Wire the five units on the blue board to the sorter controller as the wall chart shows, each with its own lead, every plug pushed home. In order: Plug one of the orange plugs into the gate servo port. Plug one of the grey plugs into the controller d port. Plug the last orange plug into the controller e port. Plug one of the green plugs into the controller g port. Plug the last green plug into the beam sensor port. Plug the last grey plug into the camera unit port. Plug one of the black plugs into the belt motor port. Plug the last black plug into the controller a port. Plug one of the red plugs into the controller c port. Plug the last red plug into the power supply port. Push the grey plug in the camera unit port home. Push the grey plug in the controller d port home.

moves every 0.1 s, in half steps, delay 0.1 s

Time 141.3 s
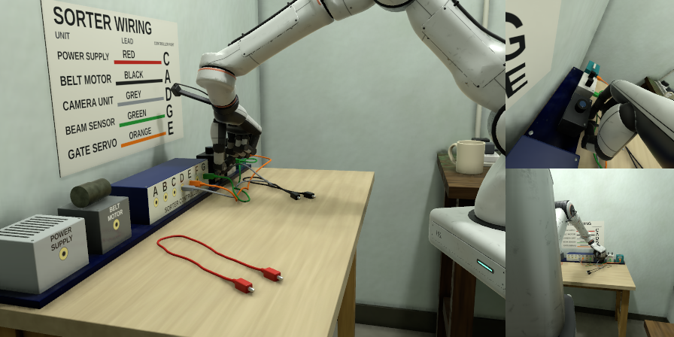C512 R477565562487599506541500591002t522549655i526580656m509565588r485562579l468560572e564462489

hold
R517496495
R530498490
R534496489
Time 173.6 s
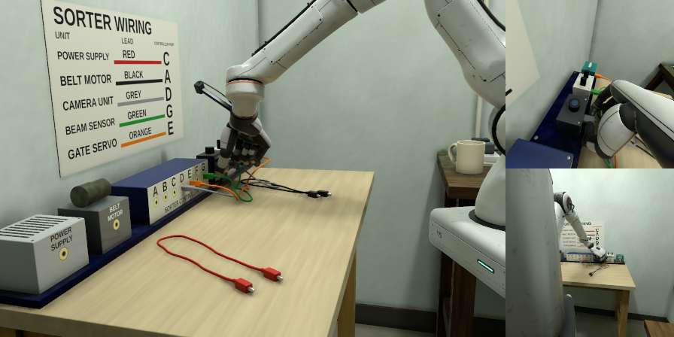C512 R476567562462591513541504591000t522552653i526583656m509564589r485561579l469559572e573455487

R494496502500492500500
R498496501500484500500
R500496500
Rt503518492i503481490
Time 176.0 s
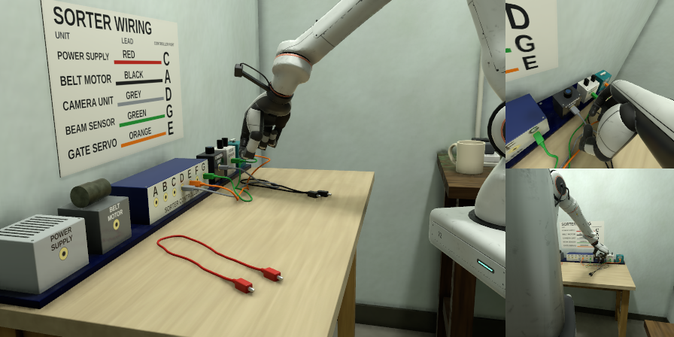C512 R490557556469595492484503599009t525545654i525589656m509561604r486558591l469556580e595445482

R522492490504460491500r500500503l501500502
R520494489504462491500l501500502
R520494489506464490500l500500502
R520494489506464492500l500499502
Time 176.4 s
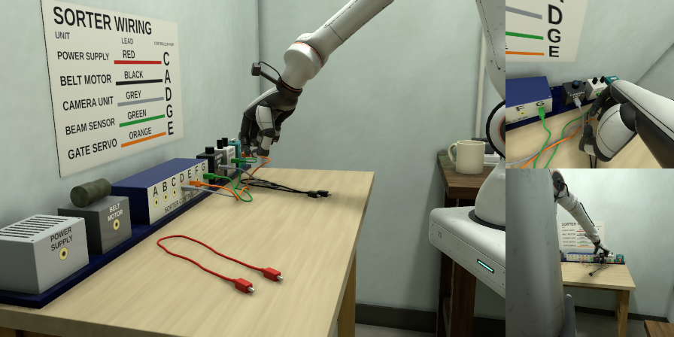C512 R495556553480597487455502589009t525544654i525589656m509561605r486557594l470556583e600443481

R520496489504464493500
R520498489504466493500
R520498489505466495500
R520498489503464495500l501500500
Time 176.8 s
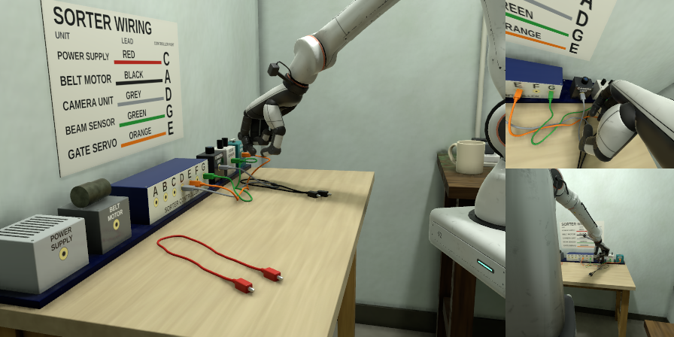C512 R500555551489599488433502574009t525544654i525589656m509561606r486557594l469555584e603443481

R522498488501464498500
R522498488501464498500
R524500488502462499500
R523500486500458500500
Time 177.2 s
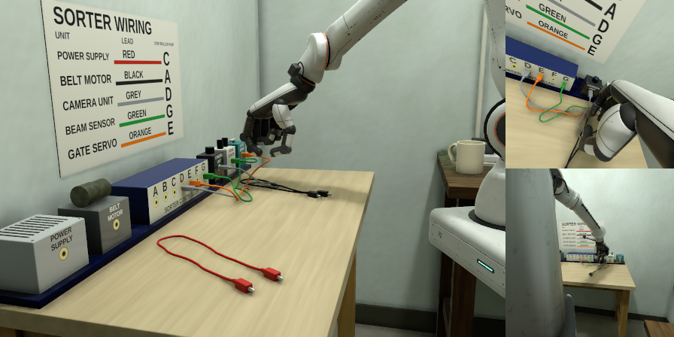C512 R504555548495599488415502553009t525544654i525589656m509561606r486557594l470555584e605442481

R525500485496454501500
R527502486492450502500
R527504486488448503500
R529504484484446502500
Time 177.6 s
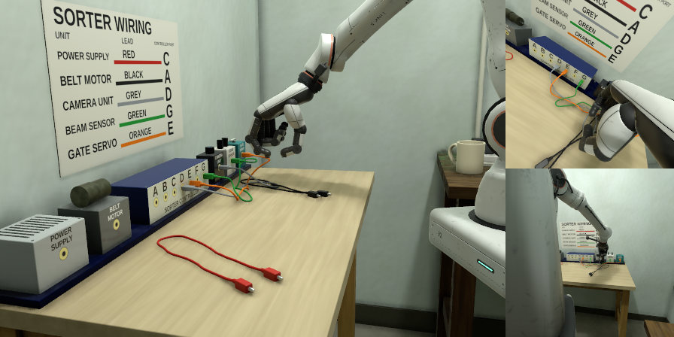C512 R510555545499599485402501519009t525544654i525589657m509561606r486557594l470555584e604443484

R529506484482444501500
R529510486481446497500
R527512486480444495500
R527514485480444493500
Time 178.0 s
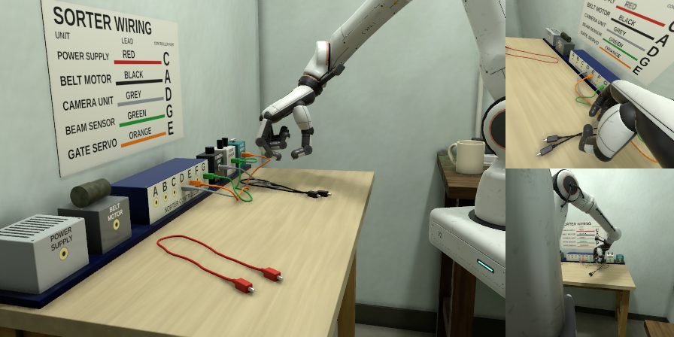C512 R517557541506597475403501477009t525544654i525589657m509561606r486557594l470555584e599447494

R526516483481444491500
R526520481482444488500
R524522481484446488500
R520524482489450490500
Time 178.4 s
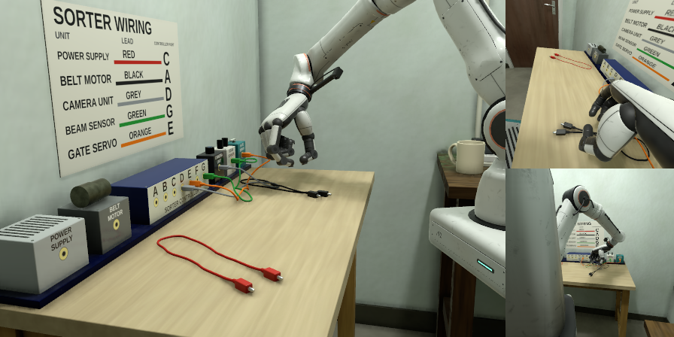C512 R523560537523593470421500439009t525544654i525589657m509561606r486557594l470555584e589455507

R519524485494456491500
R517524487496464493500
R511522489497476495500
R508518492499488496500
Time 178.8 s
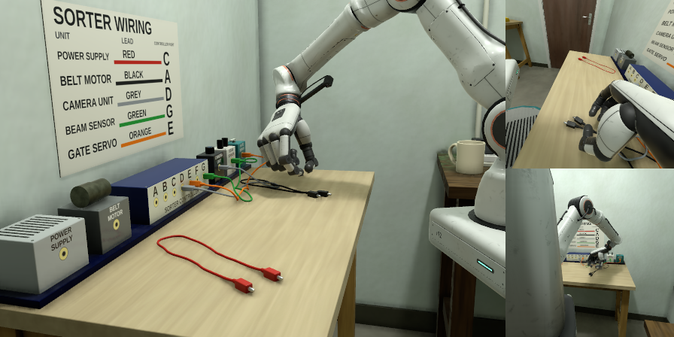C512 R527565535534591476443500418009t525544654i525589657m509561606r486557594l470555584e581461511

R505510497
R504504499
hold
hold
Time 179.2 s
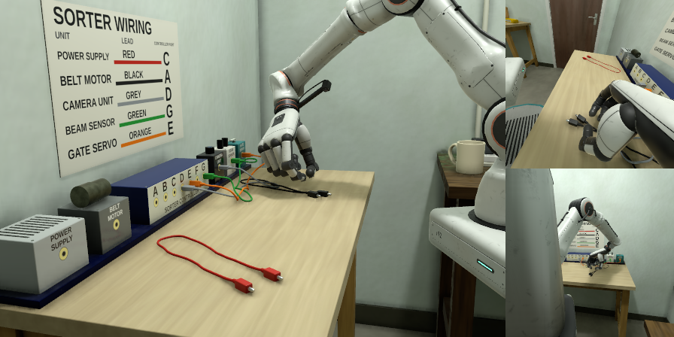C512 R528567535536590476445500416009t525544654i525589657m509561606r486557594l470555584e579463512

R503498497
R510498491
R519498485
R528500480
R533502477
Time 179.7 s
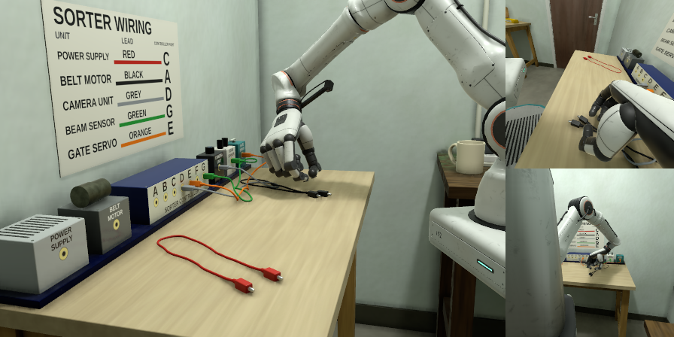C512 R530567533536590476445500416009t525544654i525589657m509561606r486557594l470555584e580462511

R535506476
R533512477
R526518481
R517520487
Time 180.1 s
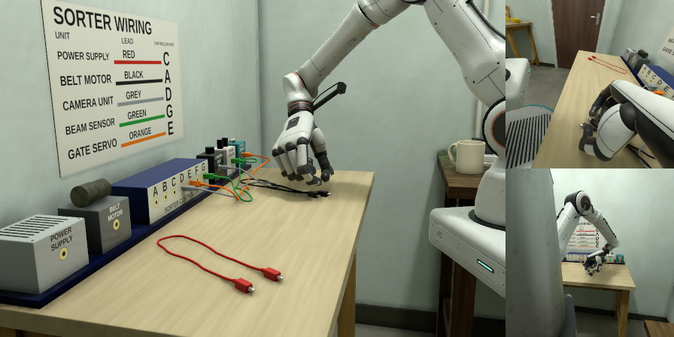C512 R537569528536590476445500416009t525544654i525589657m509561606r486557594l470555584e584458508

R512520493
R507518496
R503512497
R500508500
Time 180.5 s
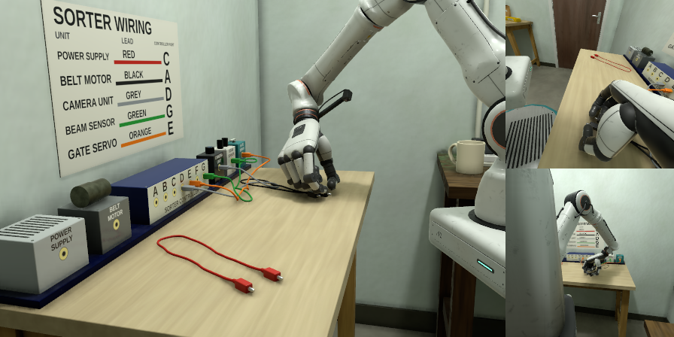C512 R540574526536590476445500416009t525544654i525589657m509561606r486557594l470555584e584458508

R496506501
R495504503
R491502505
R488500507
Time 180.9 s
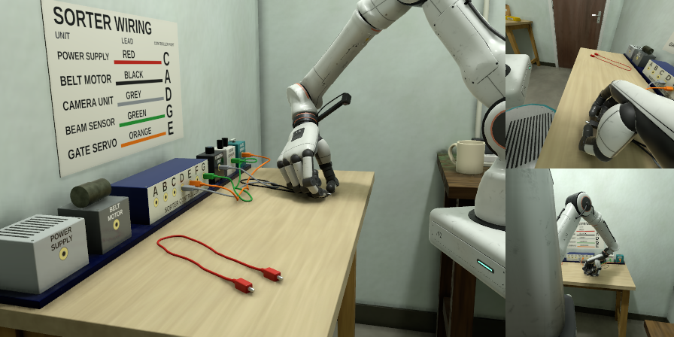C512 R539575527536590476445500416009t525544654i525589657m509561606r486557594l470555584e583459509

R486500508
R488500507
R493502504
R498504501
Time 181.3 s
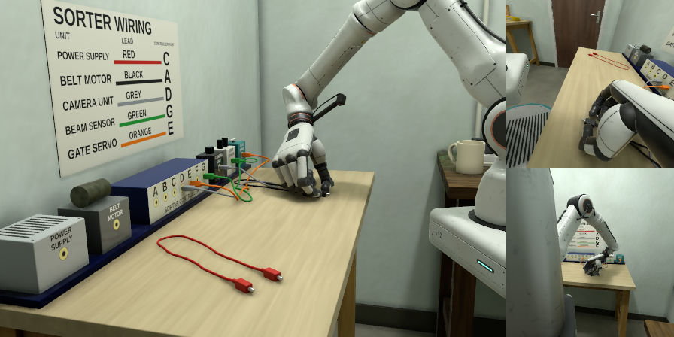C512 R536576529536590476445500416009t525544654i525589657m509561606r486557594l470555584e581461511

hold
hold
R502502499t499502500i500497500
R502504499t499505500i500495500
hold
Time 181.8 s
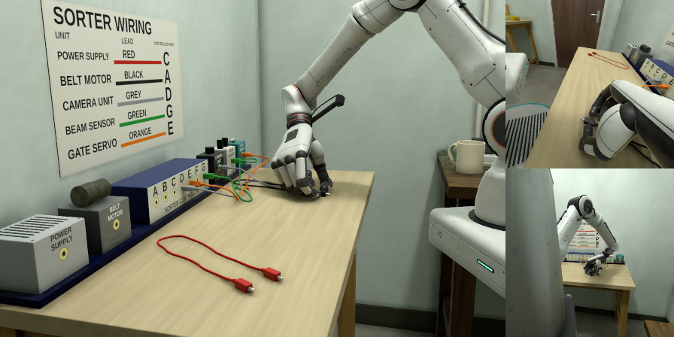C512 R535576529536590476445500416009t525545654i525588656m509561606r486557594l470555584e581461511

Ri500496501
R501504498i500496501
Rt499502501i500495501
Rt500503500i501495500
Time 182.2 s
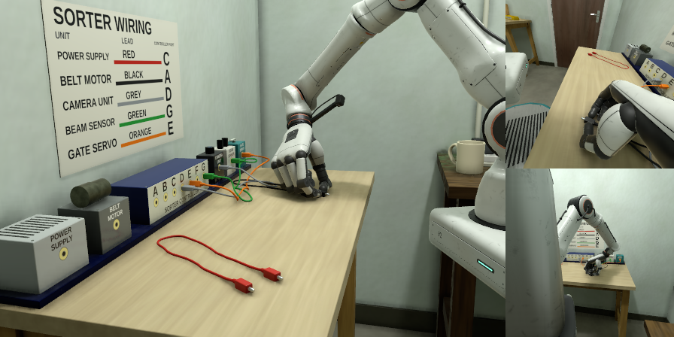C512 R535576529536590476445500416002t525549654i525583657m509561606r486557594l470555584e581461511

Rt500502499i501497498m500500499r500500499
Rt501510495i502491494m500500496r500500496l500501497
R501502498t502517492i503484491m500499495l501500496
R501488496t501518492i503483490m500500495r500500496l501501496
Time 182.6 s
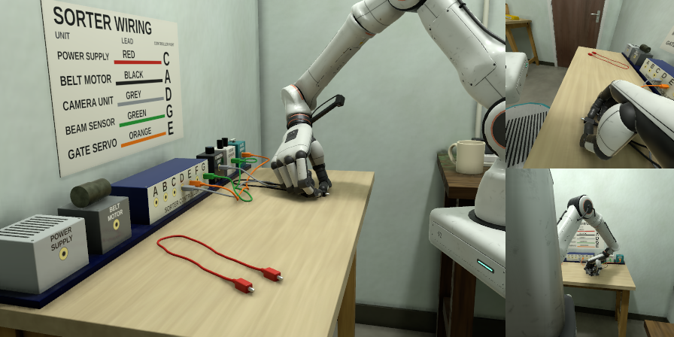C512 R535577529536590477445500416000t525550653i526580656m509562604r486557593l470555583e581461511

R502472491t502519492i503482490m500500495r500500496l501501496
R499460471500510500500t502515494i502485492m500500495r500500496
R492454448500524500500t501510496i500488494m500500496r500501496l500501497
R483456430500536500500t501508497i500490495m500500496r500501496l500501497
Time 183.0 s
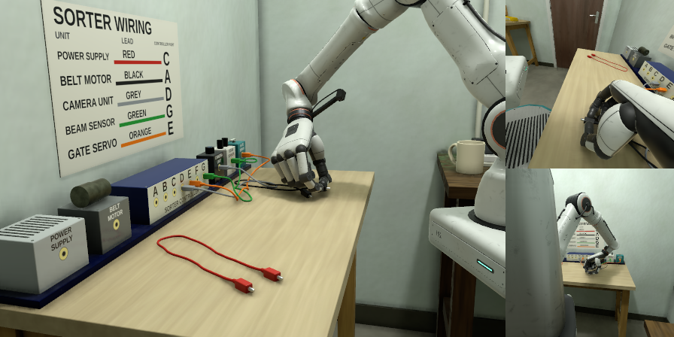C512 R535572526536590475443500418000t525552654i528580657m509561597r486557587l470557578e583458508

R476462417498546501500t502511495i502488493m500500496r500501496l500501497
R471468413498550501500t502513494i503486492m500500496r499501496l500501497
R467472414498552501500t502515493i503484491m500501497r499501497l500501497
R464478412501550502500t503517492i503483490m500502498r500501497l500501498
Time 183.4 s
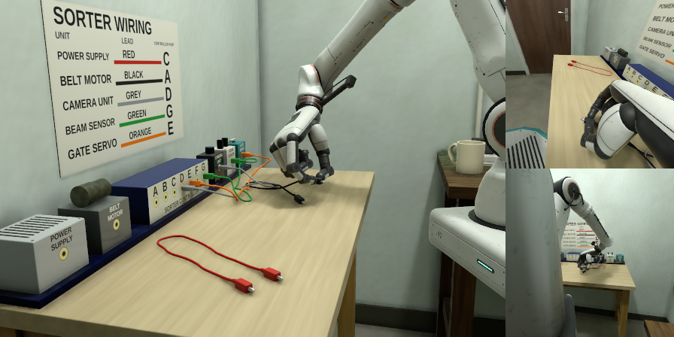C512 R529564508527590465420501440000t524551654i526580657m509561592r486558582l469558574e594448494

R464480410501550502500t503519490i504481488r500502498
R464482410501548504500m500502499
R461484409501548504500m500501499r499502499
R462486411499546502500
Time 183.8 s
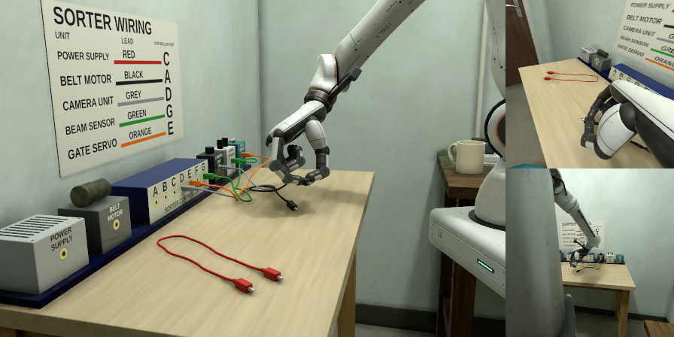C512 R520560488513590458404501474000t524552654i527580657m509564589r486560580l469559572e607441477

R462486411499544502500
R462488411501542504500
R462490411501542504500
R465492416501538504500
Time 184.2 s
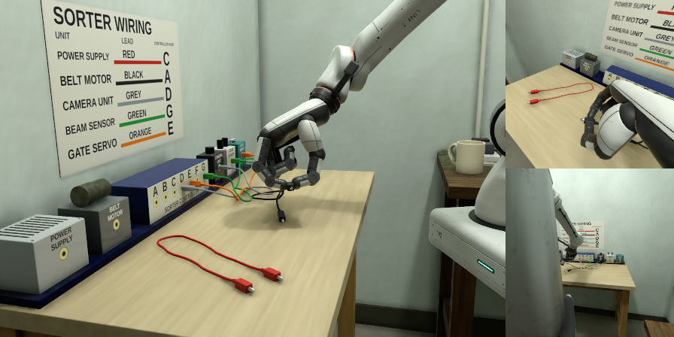C512 R510557469499590456400502506000t524552654i527580657m509564589r485561579l469559572e621440467

R468492426501532502500
R474494443501524502500
R481494461501514504500
R485494469501510502500
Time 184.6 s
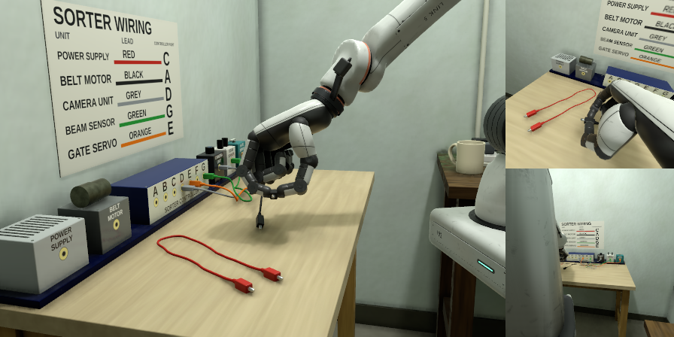C512 R503556453488590459405501530000t524552654i527580657m509564589r485561579l469559572e627440467

R485494469499510502500t504518492i503482489
R486496471499508502500
R489496476500506500500t504519491i504481489
R490496480500504500500t504518491i504482489
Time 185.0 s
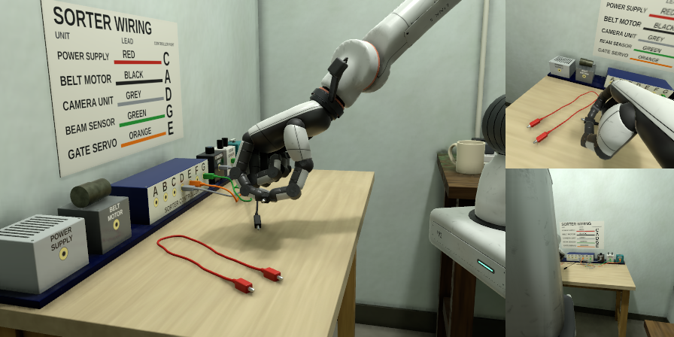C512 R499556447484590459407500537000t524551654i526580657m509564589r485561579l469559572e625440468

R490496480t504514494i503486492m500500499r500501499l500501499
R493496481t503509496i502490494m500501498r500502498l500501498
R494498487500502500500t503508496i502491495r500501499l500500499
R498498492m500500501l501500500
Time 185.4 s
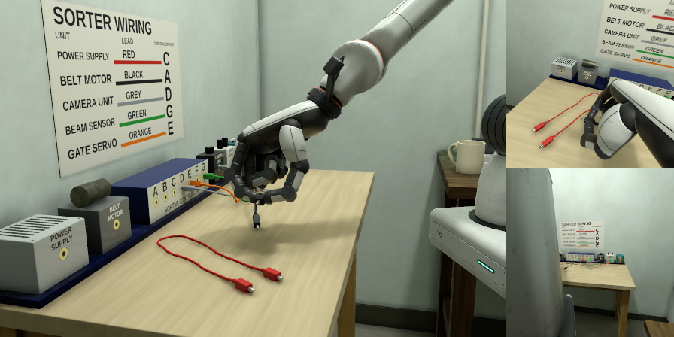C512 R497556443484590460408500538000t525551654i526580657m509564588r486562578l468560571e624440468

Rt502508497l501500501
R500498500
hold
hold
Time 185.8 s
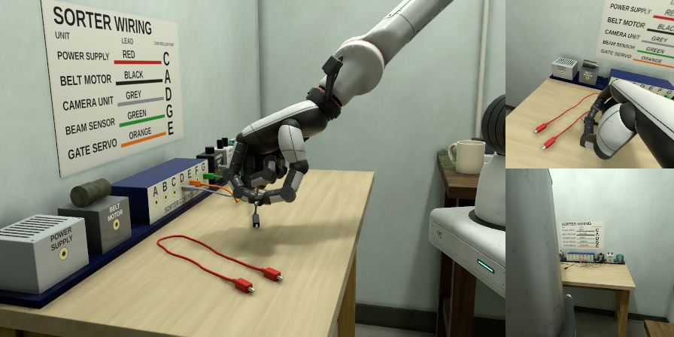C512 R496556442483590460408500539000t525551654i526580657m509564589r486562578l468560571e623440468

hold
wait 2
R501500502
hold
hold
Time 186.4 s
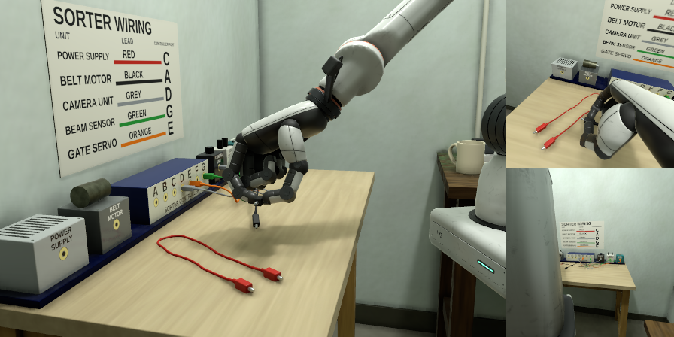C512 R496556442483590460408500539000t525551654i526580657m509564589r486562578l468560571e623440468

hold
hold
hold
hold
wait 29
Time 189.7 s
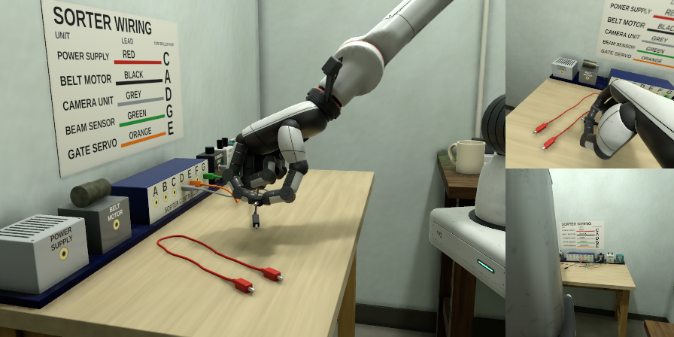C512 R496556442483590460408500539000t525551654i526580657m509564589r486562578l468560571e623440468

hold
hold
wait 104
R500498492
R501498481
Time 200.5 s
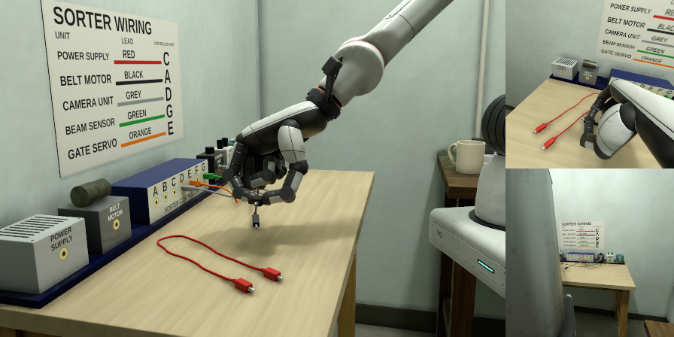C512 R496556442483590460408500539000t525551654i526580657m509564589r486562578l468560571e623440468

R502498483500502500500
R502498491
hold
hold
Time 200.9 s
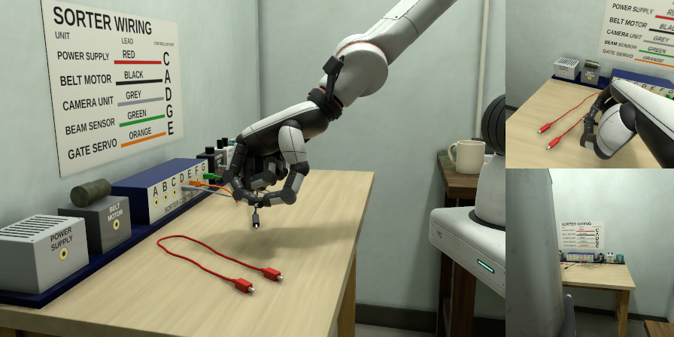C512 R496556439483590460408500540000t525551654i526580657m509564589r486562578l468560571e623440468

R500498500
hold
hold
hold
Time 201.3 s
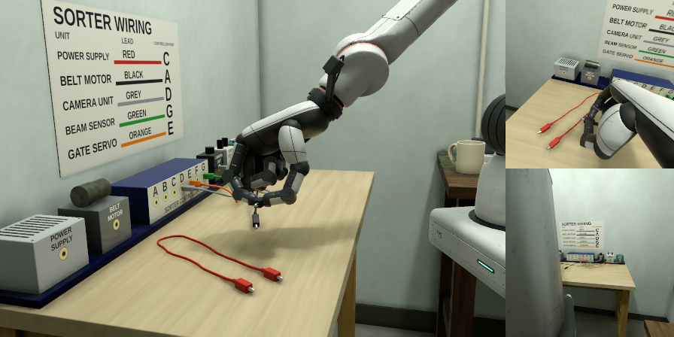C512 R496555439483590460408500540000t525551654i526580657m509564589r486562578l468560571e623440468

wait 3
Rt503508497i501492496r500499501l501499501
R500498500500502500500
hold
hold
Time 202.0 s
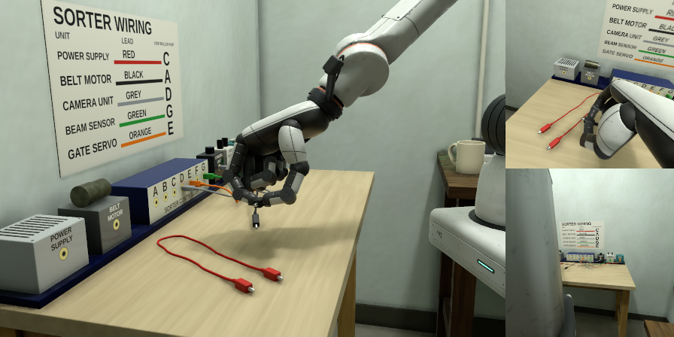C512 R496555439483590460408500540000t526551654i526580657m509564589r486561579l469559572e623440468

hold
hold
hold
hold
R501488496506500498500
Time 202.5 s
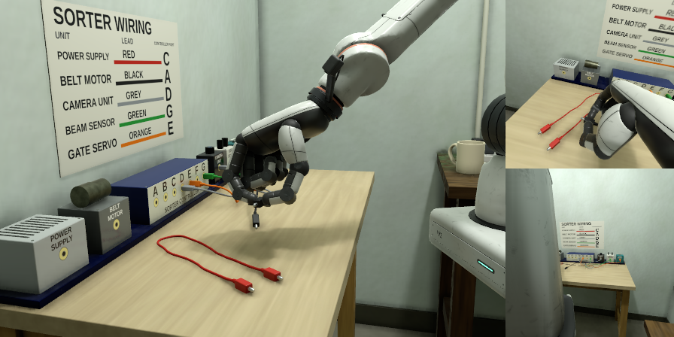C512 R496555439483590460409500540000t526551654i526580657m509564589r486561580l469559572e623440468

R500476492509500495500
R500460484513504494500t502510496i502491495
R501456473513510493500t502512495i502489494
R501460467509522494500t502514494i502487493
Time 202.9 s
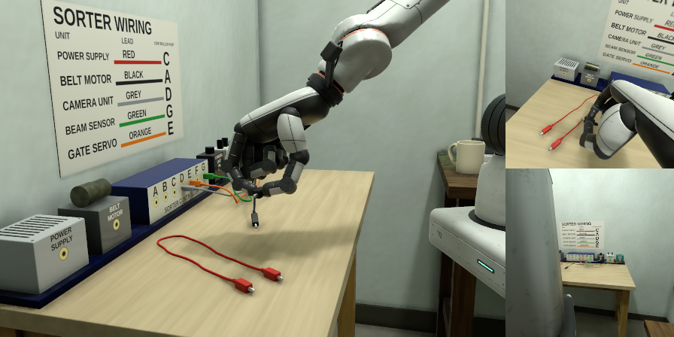C512 R496549436484593467410500543000t526551654i526580656m509564589r486561580l469559572e625440469

R503474466505530497500t502515493i503485492
R504484470504534499500t503517491i504483490
R503488472501534498500t503519490i504481489
R503494472499534498500
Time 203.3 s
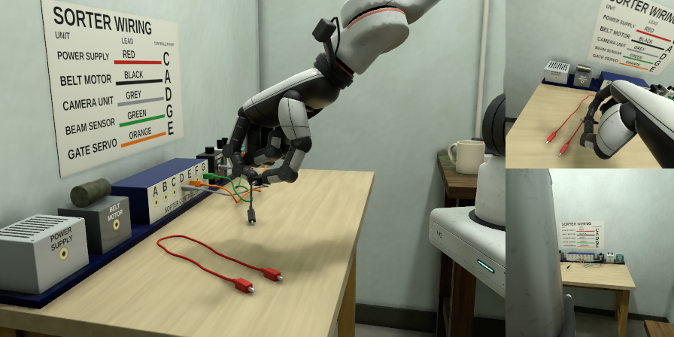C512 R496544430479594475422499563000t526552654i532579657m509564589r486561580l469559572e623440470

R503496474500534500500i498481488
R503498472500534500500t505519491i503481488
R503500472498534501500
R503502472498534501500
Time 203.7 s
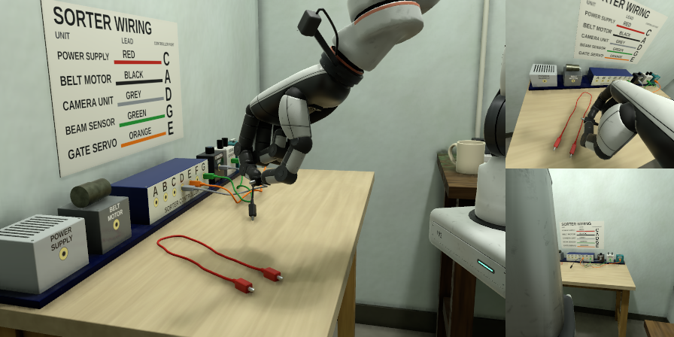C512 R496542425472594481441499581000t525551654i526580657m509564589r486561580l469559572e616440466

R503502472500534500500
R503502472500534500500
R503504472498534501500
R502506470498532501500
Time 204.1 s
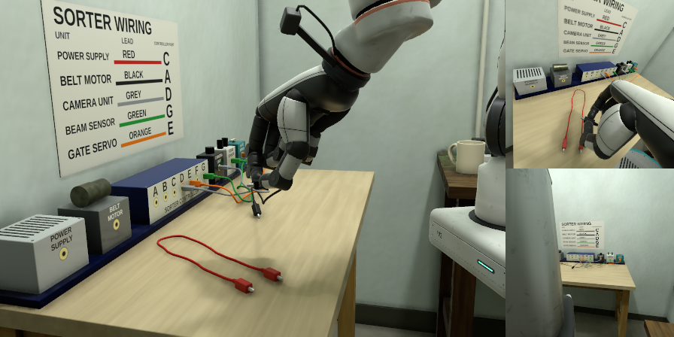C512 R497542419466593488464499593000t526551654i526580657m509564589r486561580l469559572e608441458

R502506468499534502500
R502506468499534502500
R501508467499534502500
R502510462499534504500
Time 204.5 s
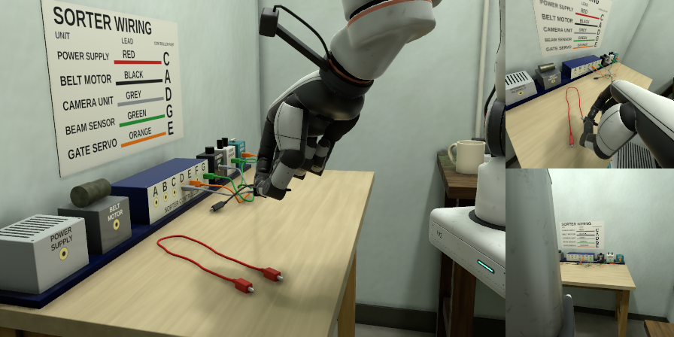C512 R497543412462592496490500600000t526551654i526580657m509564589r486561580l469559572e599445449

R501512458500532506500
R501512458499524504500
R501512465501518504500
R500508475501510504500
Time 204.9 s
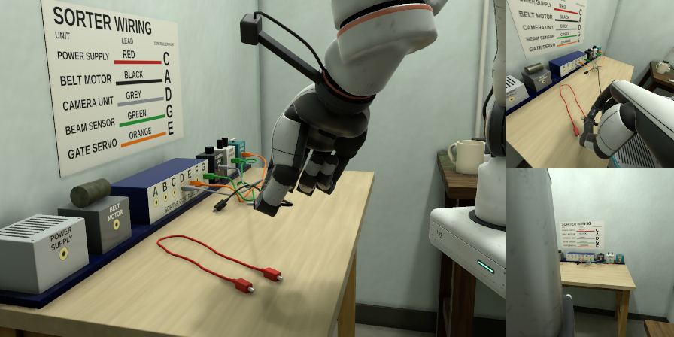C512 R497546403458591505512500599000t526551654i526580657m509564589r486561580l469559572e590450437

R500504485499502502500t503518491i504483490r500500499
Rt502513494i503487493m500500499r500501498l500501499
Rt501509496i501491495
Rt501508496
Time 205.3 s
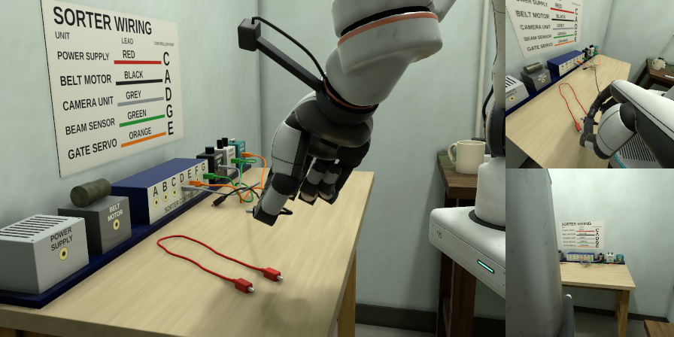C512 R496547401457590507515500599000t526551654i527580657m509564588r486562579l468560571e588453434

Rr499500500
Rm500500501l501500501
hold
hold
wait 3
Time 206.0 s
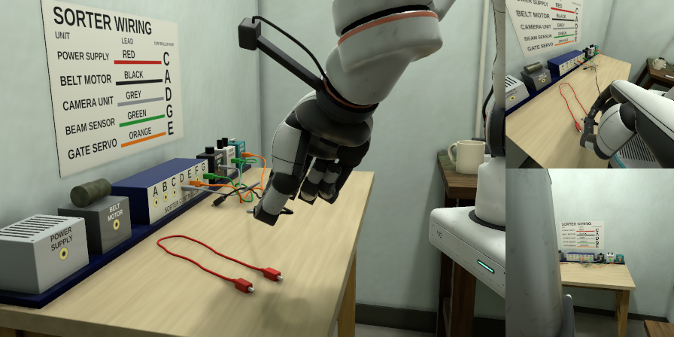C512 R496547401457590506514500599000t525551654i526580657m509564589r485562579l468560572e588453434

hold
R501498498
R502498493
R504496491
R504496491
R502496491
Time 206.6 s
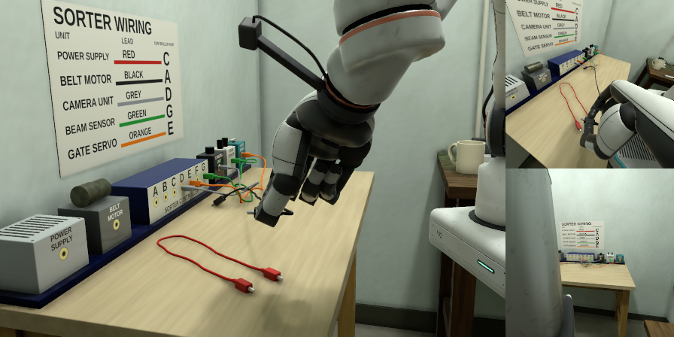C512 R497547399457590506514500599000t525551654i526580657m509564589r485562579l468560572e588453433

R502498491
R503496489
R503496489
R502496491
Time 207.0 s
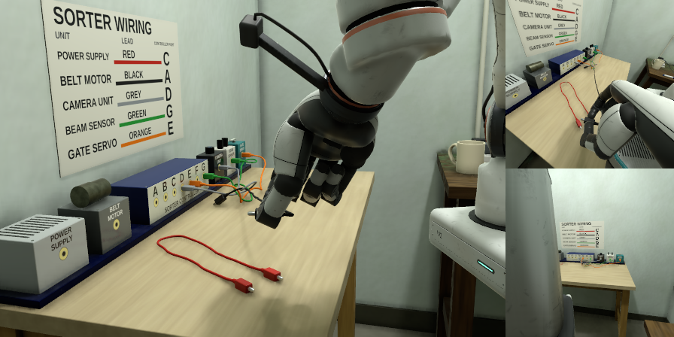C512 R497546397457590506514500599000t525551654i526580657m509564589r485562579l468560572e588454432

R502498491
R504496491
R504496491i502491495
R504496491
